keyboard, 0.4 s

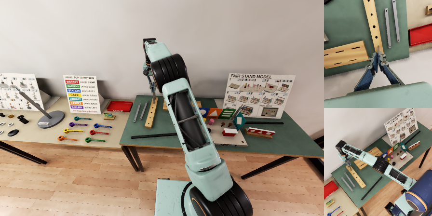R -63 457 633, 0 100 0, -100 0 7, 4. Base. Camera 618, 0 72 70, 100 0 0

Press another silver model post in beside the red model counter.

> r11 x4
